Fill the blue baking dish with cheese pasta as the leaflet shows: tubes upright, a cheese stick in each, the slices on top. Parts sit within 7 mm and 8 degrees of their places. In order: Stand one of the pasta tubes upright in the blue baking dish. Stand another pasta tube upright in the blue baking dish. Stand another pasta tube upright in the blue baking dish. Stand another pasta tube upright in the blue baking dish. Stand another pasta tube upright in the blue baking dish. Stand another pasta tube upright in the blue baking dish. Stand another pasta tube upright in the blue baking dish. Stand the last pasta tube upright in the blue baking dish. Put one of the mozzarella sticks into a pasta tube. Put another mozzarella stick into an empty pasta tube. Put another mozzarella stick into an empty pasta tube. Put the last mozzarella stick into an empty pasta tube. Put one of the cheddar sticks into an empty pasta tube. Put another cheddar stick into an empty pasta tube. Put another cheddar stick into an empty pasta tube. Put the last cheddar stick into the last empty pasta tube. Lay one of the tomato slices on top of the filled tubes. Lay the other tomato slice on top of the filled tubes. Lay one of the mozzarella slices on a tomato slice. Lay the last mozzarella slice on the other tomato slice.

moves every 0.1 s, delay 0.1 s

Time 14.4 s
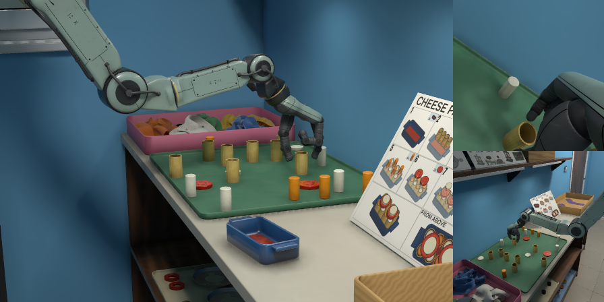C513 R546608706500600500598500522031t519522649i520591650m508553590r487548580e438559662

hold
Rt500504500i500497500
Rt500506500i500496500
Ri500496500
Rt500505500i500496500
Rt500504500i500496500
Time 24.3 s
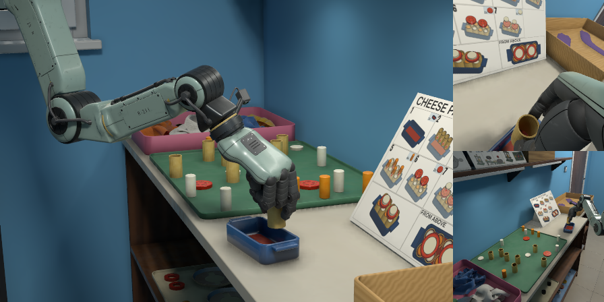C513 R519601567513595528572510431012t520535648i520579649m508554576r486552567e420566619

R497500502505510500500
R498500502504508500500
R499500502502506501500
hold
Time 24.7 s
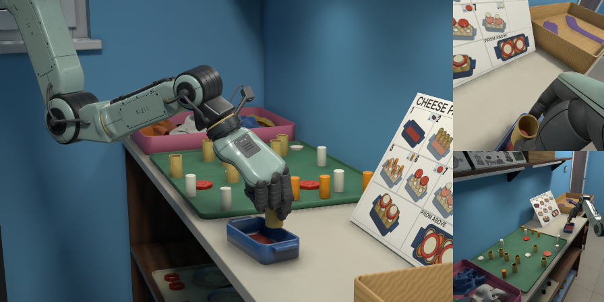C513 R518601568517593532561515422012t520535648i520579649m508554576r486552567e419567621

R500500501501500500500
hold
R500499499500500500500
hold
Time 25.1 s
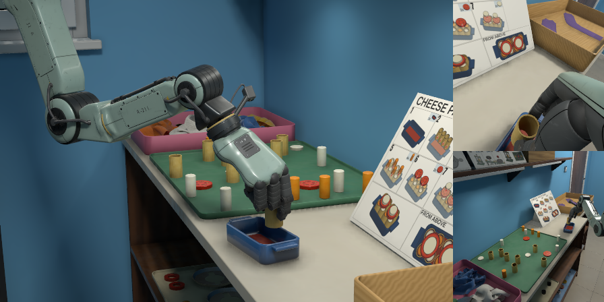C513 R518601569517593533560516422012t520535648i520579649m508554576r486552567e419567621

hold
R500501501
R500502502499500500500
R499503502498500500500
R499503502498500500500
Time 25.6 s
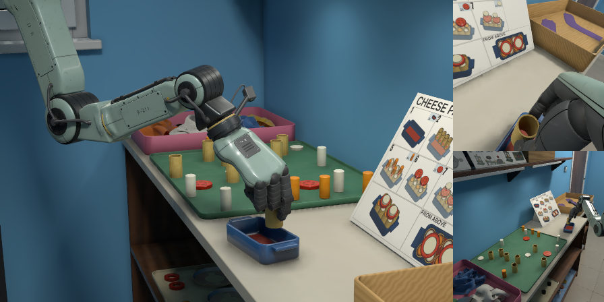C513 R518601569517593532560516422012t520535648i520579649m508554576r486552567e419567621

R499504502498500500500
R499504502498500501500
R499504502498500501500
R500504501
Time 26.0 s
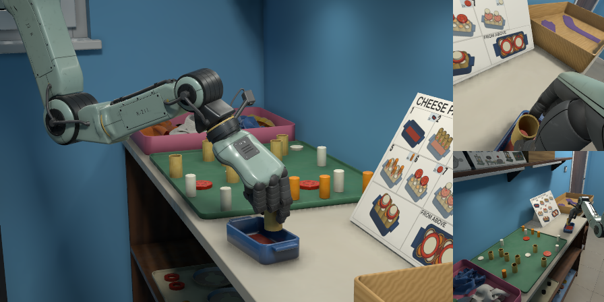C513 R517603569516594529560514421012t520535648i520579649m508554576r486552567e417567623

R500505500
R500505500
R499505500
R500504500
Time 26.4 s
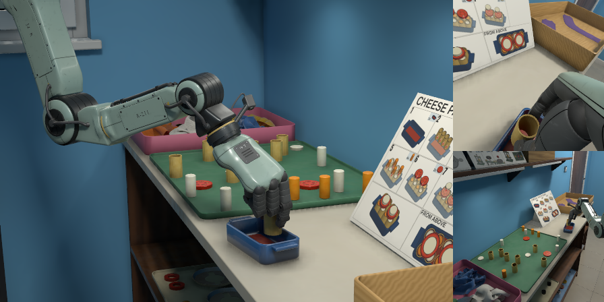C513 R517605570516595528560513421012t520535648i520579649m508554576r486552567e417568623

R500504500
R500504501
R500504501
R501504500
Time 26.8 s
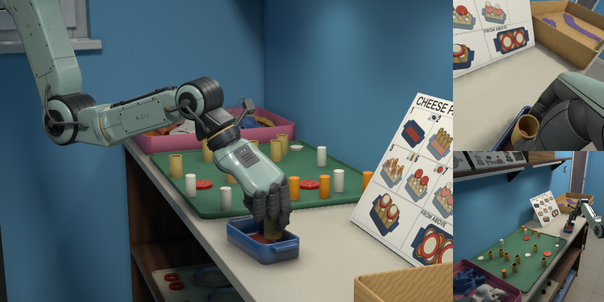C513 R517607570516595528560513421012t520535648i520579649m508554576r486552567e416568624

R501505500
R501505500
R500504501
R500504501
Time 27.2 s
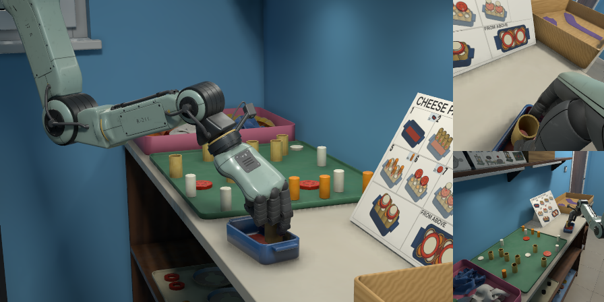C513 R518609570516595528560513421012t520535648i520579649m508554576r486552567e416568624

R501504500
R501504500
R501504500
R500503500
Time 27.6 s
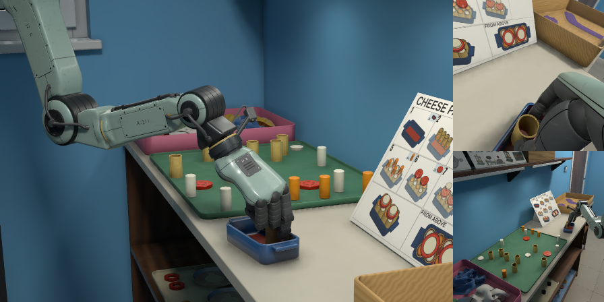C513 R518611570516595528560513421012t520535648i520579649m508554576r486552567e416568624

R500502500
hold
hold
R500501501
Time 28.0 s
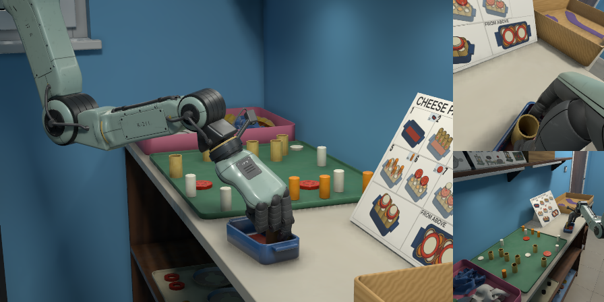C513 R518612570516595528560513421012t520535648i520579649m508554576r486552567e416568624

hold
hold
R500501500
hold
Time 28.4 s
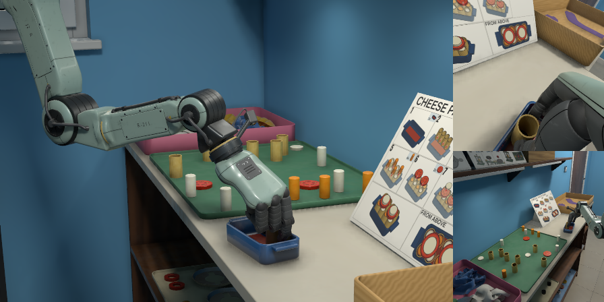C513 R518612570516595528560513421012t520535648i520579649m508554576r486552567e416568624

R500500500
hold
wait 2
Rt499508498i501492498
hold
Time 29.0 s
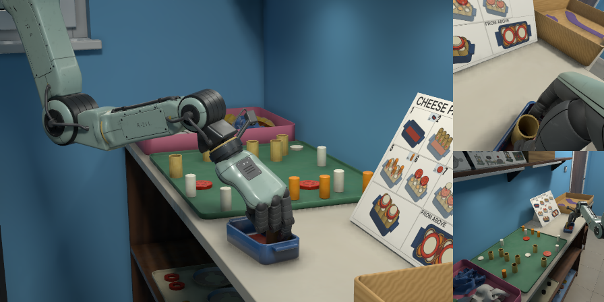C513 R518612570516595528560513421012t520535648i520579649m508554576r486552567e416568624

hold
R500500499
hold
hold
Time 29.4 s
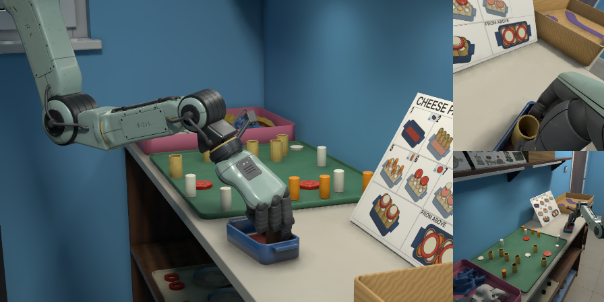C513 R518612570516595528560513421012t519535648i520579649m508554576r486552567e416568624

Rt501507499
Rt500503499i500497499
Rt500500499i500501500
Rt500499500
Ri500501500
Rt500499500
Rt500498500i500502500
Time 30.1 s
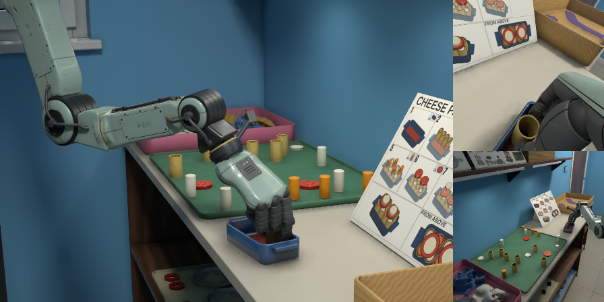C513 R518612570516595528560513421015t519533648i520581649m508554576r486552567e416568624

Rt500493500i499506500m500499502r500499502
Rt500492500i499507500m500499507r500498506
hold
Ri500502501m500500507r501499507
R500496500t501499501m500500507r501499506
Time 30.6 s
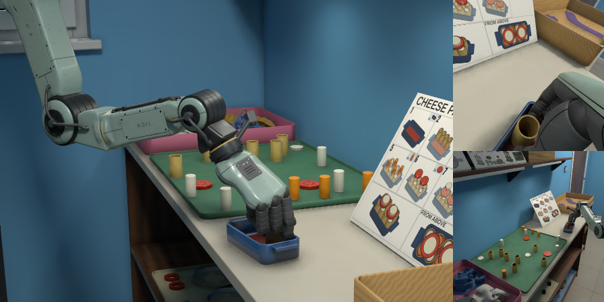C513 R518613570516595528560513421025t519526648i519588649m508553582r486550572e416568624

R500490500r501499506
R501484500499500500500
R501481500498499501500m500500502r500500502
R500483500496497503500
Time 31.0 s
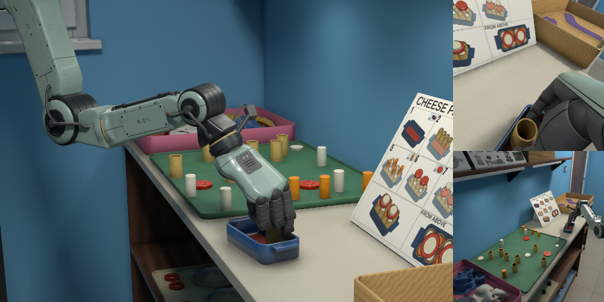C513 R518609570516595527560512421027t519524649i520588650m508552588r487548579e417568624

R501488501493495505500
R502491502491494506500
R502492503490493506500
R501494502490493506500
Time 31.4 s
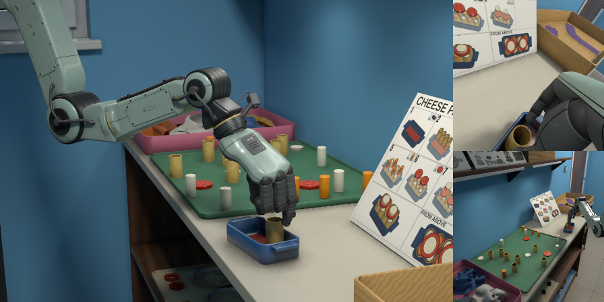C513 R519603570509598518564508424027t519524649i520588650m508552589r487549580e419567624

R501494502490493506500
R501493502491494507500
R502493502491494507500
R501494501492494505500
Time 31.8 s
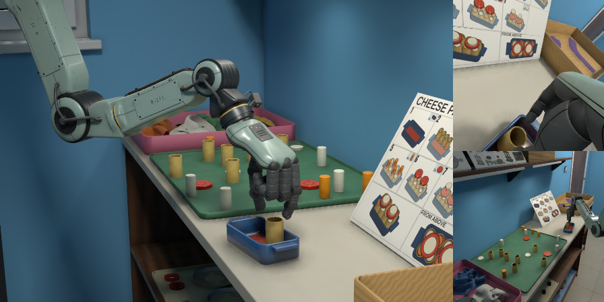C513 R519600570498600503571503430027t519524649i520588650m508552589r487549580e421567625

R501495501493495504500
R500497501494496504500
R500498501496497503500
hold
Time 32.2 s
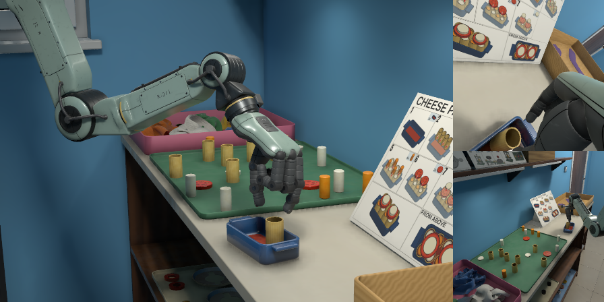C513 R519598570492599491577501436027t519524649i520588650m508552589r487549580e423566626

R500499500
hold
hold
R499500506500499500500
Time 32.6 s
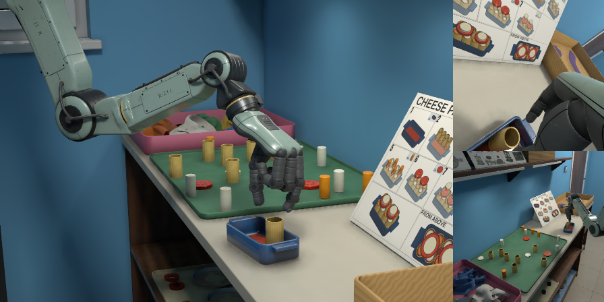C513 R519597570491599490577501437027t519524649i520588650m508552589r487549580e423566626

R498500512500497500500t500498500i500501500
R497499519501495499500
R496498526502494499500
R494498533502493499500
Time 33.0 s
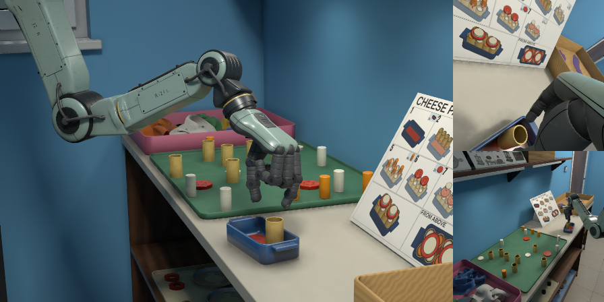C513 R518597577492599490581501441028t519523649i520589650m508552590r487549580e421567628

R494497537503492499500
R494497539503491499500
R494496540503490499500
R493496541504489499500
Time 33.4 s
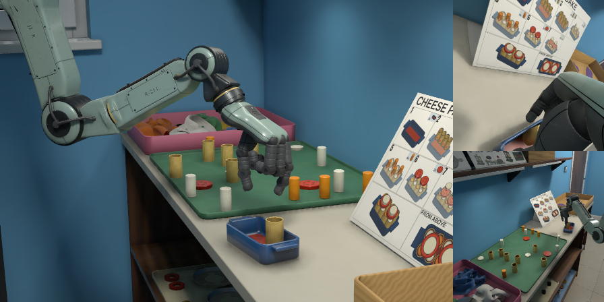C513 R515595594495600493588501452029t519523649i520589650m508552590r487549580e414570633

R493496541504490498500
R494497542504490498500
R494498543504490499500
R495498543503490499500
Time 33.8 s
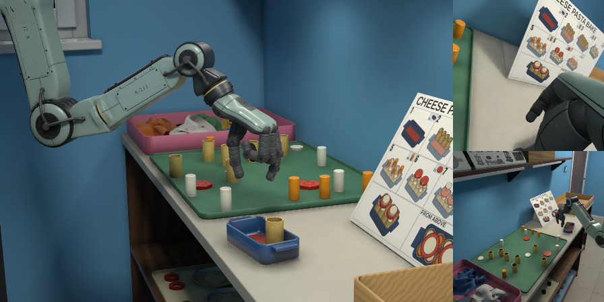C513 R511594612498600497594500467029t519523649i520589650m508552590r487549580e406572638

R495499543503490499500
R495500543502490500500
R494500543501490500500
R495500543501490500500
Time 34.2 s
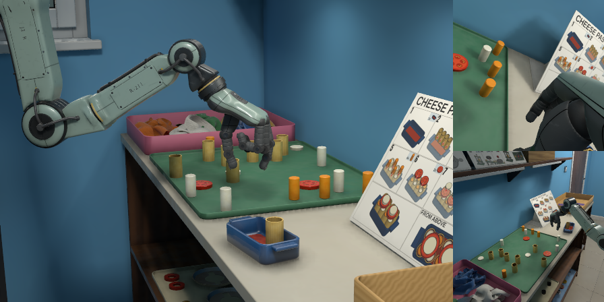C513 R509593632500600499598500482029t519523649i520589650m508552590r487549580e400573641

R495500544501491500500
R495501544501491501500
R495501543501490501500
R495500543501491500500
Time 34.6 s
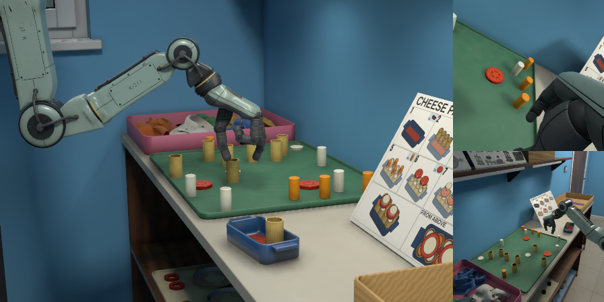C513 R506594651499600499600501496029t519523649i520589650m508552590r487549580e397573642

R495500544501491500500
R495500544501490500500
R496500543501490500500
R497500539501492500500
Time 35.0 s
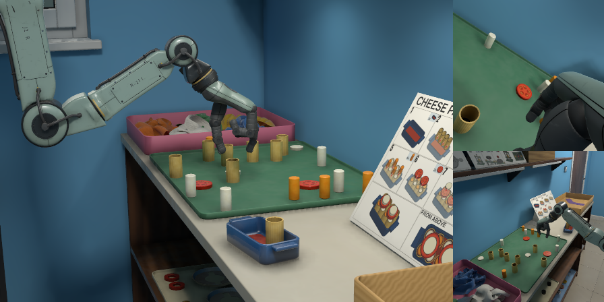C513 R503594671499600499599501511029t519523649i520589650m508552590r487549580e397573644

R497501534501493500500
R497503528501494500500
R497506523501496500500
R498510517501498500500
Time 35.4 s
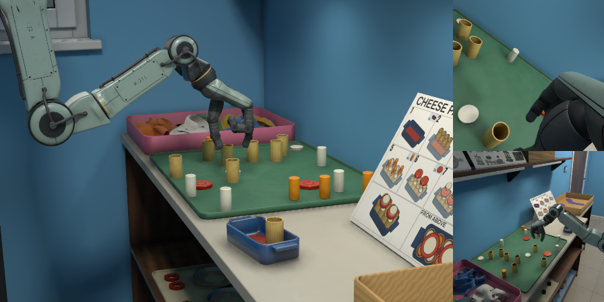C513 R501595685500600499598501521029t519523649i520589650m508552590r487549580e399573646

R500512512
R500510509
R500507505
R500503502
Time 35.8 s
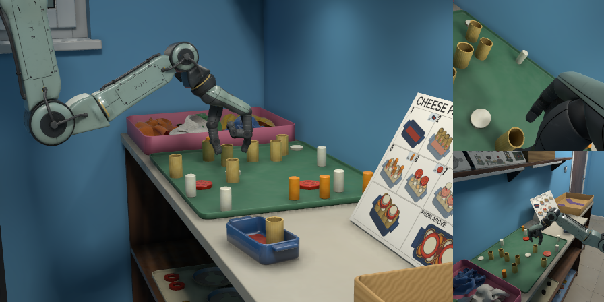C513 R501599691500600499598501522029t519523649i520589650m508552590r487549580e399573646

R499501501
hold
hold
R500505500
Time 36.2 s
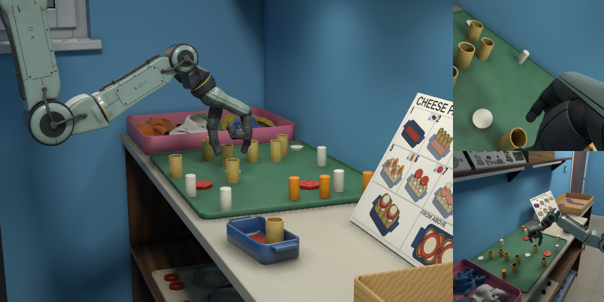C513 R500600691500600500598500522029t519523649i520589650m508552590r487549580e398573646

R501511499
R501515499
R501515499500499500500
R500512500
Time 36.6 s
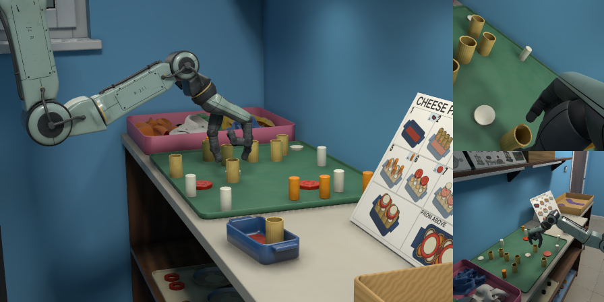C513 R501605691499600499598501522029t519523649i520589650m508552590r487549580e397573646

R500509500
R500505500
hold
hold
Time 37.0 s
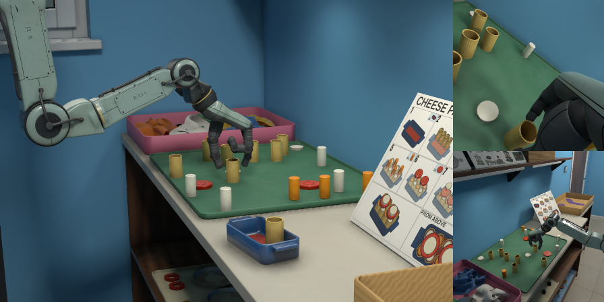C513 R501608691499600499597501523029t519523649i520589650m508552590r487549580e396573645

Rt500505500i500495500
Rt500506500i500494500
Rt500506500i500494500
Rt500506500i501493500
Rt500505500i501493500
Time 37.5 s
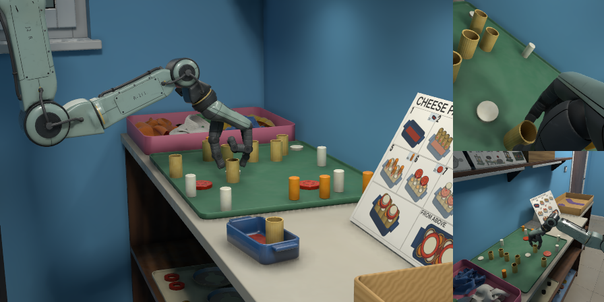C513 R501608691500600499597501523020t520529649i520583650m508552590r487549580e396573645

Rt500505500i501493500
Rt500502499i500496499
Rt501506498i501493498m500500498r500500498
Rt501511497i501490497m500499496r500500496
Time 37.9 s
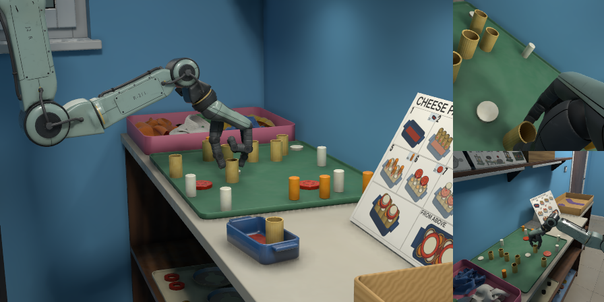C513 R501608691500600499597501523016t519530649i520579651m508552590r487549580e396573645

Ri501490497
Rt501512497m500500496r500500496
Rm500500496r500500497
Rt501511498m500500496r500500497
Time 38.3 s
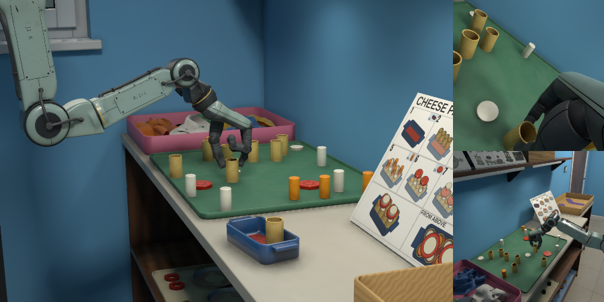C513 R501608691500600499597501523015t519532648i520579650m508552585r487549575e396573645

Ri501489497m500500496r500500497
hold
R500497500m500500496r500501497
R499491500
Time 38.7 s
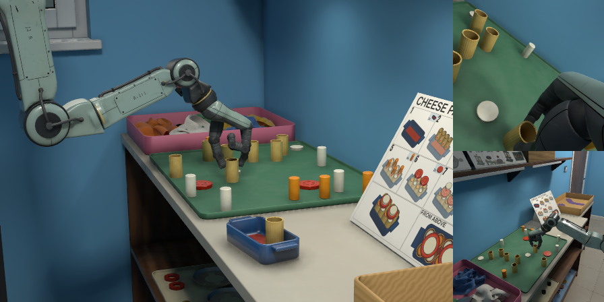C513 R501608691499600499597501523015t519531649i520579650m508552580r487549571e396573645

R499484500m500501497r500501497
R500479501
R501473499m500502498r499501498
R501468497
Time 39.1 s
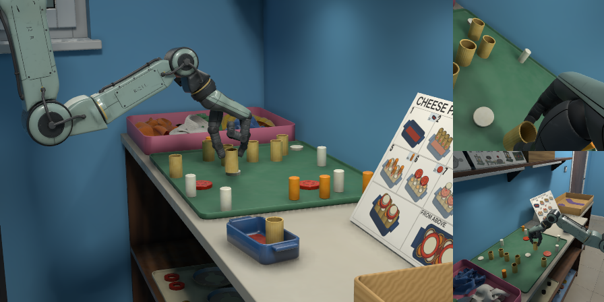C513 R501600691500600500597500523015t519531649i520579650m508553577r487550568e398573646

R502471490500501501500
R504478480
R504487469500502500500
R504496460500503500500
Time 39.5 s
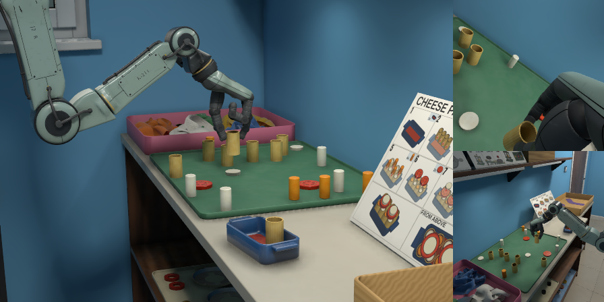C513 R502589684500600500598500521016t519531649i520579650m508554575r486551567e402572647

R504500456500503500500
R504501456499503500500
R505500457499503500500
R506500457499503500500
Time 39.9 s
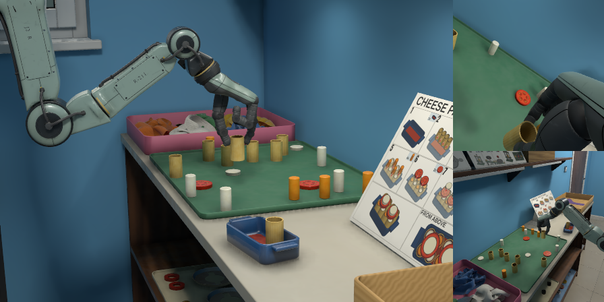C513 R504589665500600500599500517016t519531649i520579650m508554575r486551567e400573644

R505501457499503500500
R504501458500503500500
R505500458500503500500
R506499458499503500500
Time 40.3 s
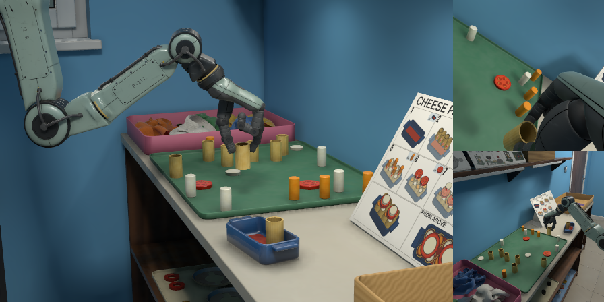C513 R507589646500600501599500513016t519531649i520579650m508554575r486551567e401573642

R506499459499503500500
R506499458499503500500
R506499457499503500500
R505499458499503500500
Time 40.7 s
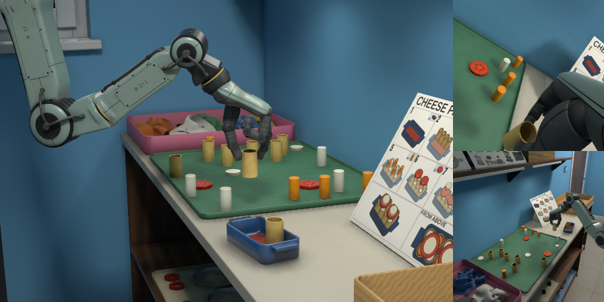C513 R510588627500600500600500508016t519531649i520579650m508554575r486551567e406572638

R505500458499503500500
R504501457499503500500
R505500457499503500500
R505500458500503500500
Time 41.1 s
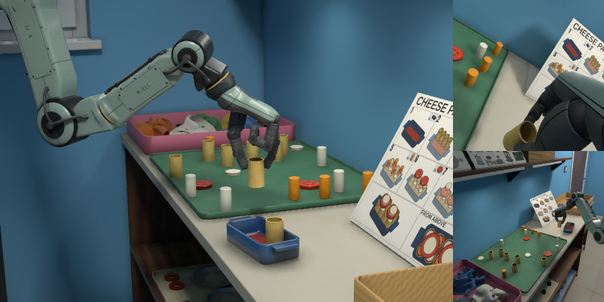C513 R513589608500600500600500504016t519531649i520579650m508554575r486551567e411570633

R505500457500503500500
R505500456499503500500
R504499456499503500500
R504499456499503500500
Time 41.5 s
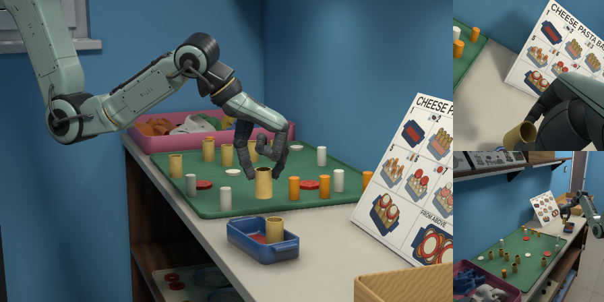C513 R516589588499600501600501500016t519532649i520579650m508554575r486551567e418568625

R504499458499503499500
R503498463499503499500
R503498468499503500500t502511498i501490498r500501500
R503499472
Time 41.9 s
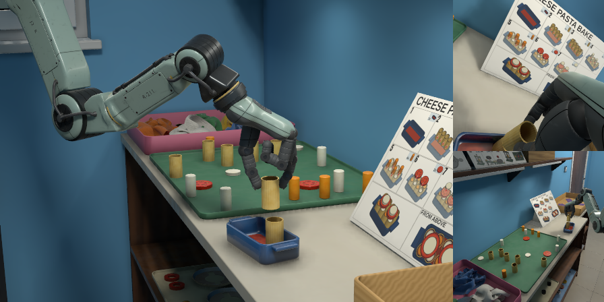C513 R518588570500600500600500495016t519532649i520579650m508554575r486551567e423564616

R503501478500502500500
R502502484
R501504491
R500507497
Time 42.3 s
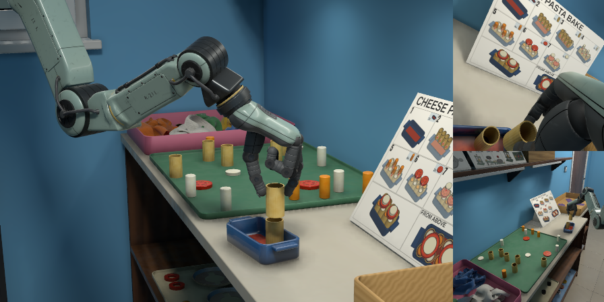C513 R519589561499600501600501493015t520532649i520579650m508554575r486552567e427561611

R500507500
hold
hold
R499500500499500500500
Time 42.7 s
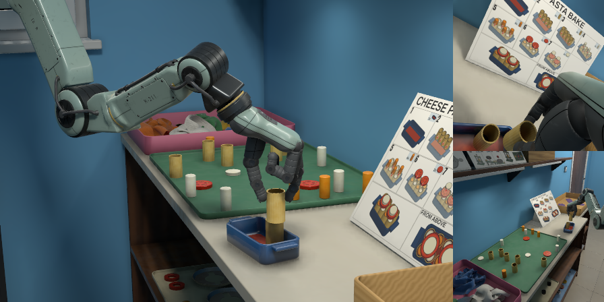C513 R519591561500600500600500493015t520532649i520579650m508554575r486552567e426561611

hold
hold
hold
R500501500
R500503501
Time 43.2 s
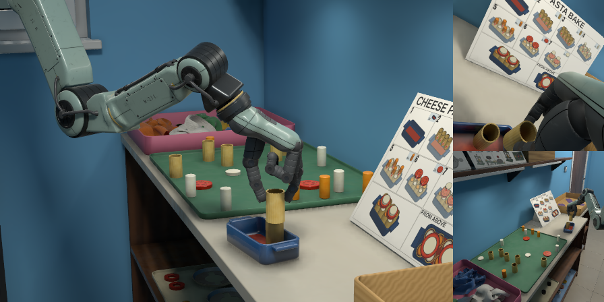C513 R519591561500600499600500493015t520532649i520579650m508554575r486552567e426561611

R500504501
R499504501
R499504501
R500505501
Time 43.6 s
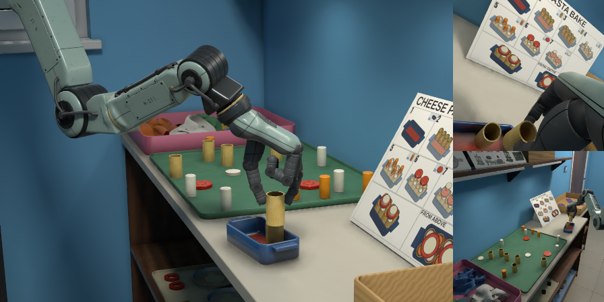C513 R519593561499600499600500493015t520532649i520579650m508554575r486552567e426562611

R500505501
R500505501
R500505501
R500504500
